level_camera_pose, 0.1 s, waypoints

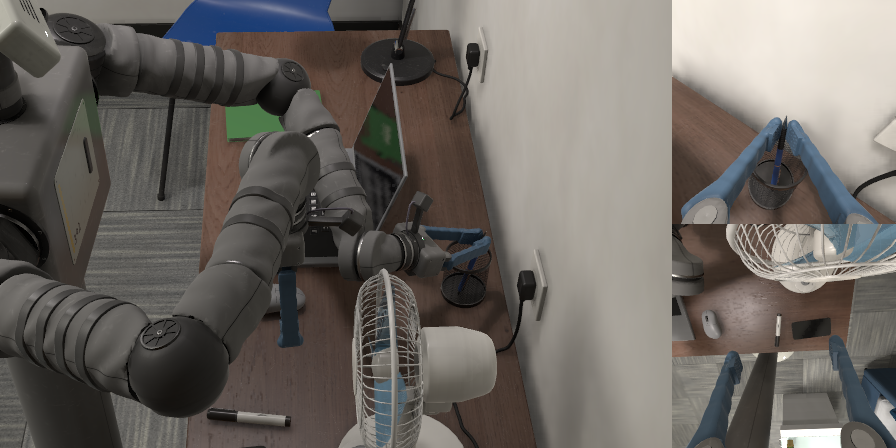R -58 1085 959, 0 100 0, 15 0 -99, 124. L 266 1286 1278, 82 33 47, 51 -3 -86, 7. Camera 1406, 1 70 72, 100 -1 0
R486771490500600500515500401124 L567821570582533547551497414007

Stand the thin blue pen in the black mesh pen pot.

L567821569582534547551497414022
